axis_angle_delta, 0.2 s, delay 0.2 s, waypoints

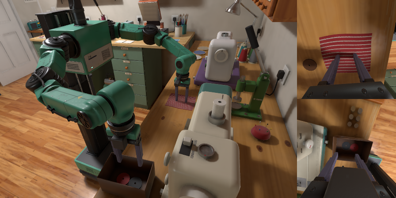R 513 -428 899, 0 0 -100, -99 -14 0, 56. L 547 117 773, 0 0 -100, -100 -1 0, 44. Camera 715 -684 1330, -36 75 -56, 92 39 -7

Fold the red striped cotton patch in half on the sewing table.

right position: 0.1 0.0 -0.1; rotation: 0.22 0.97 0.07 0.2
left position: 0.0 0.0 -0.3; rotation: -0.06 -0.33 -0.94 0.1; gripper: 3.4
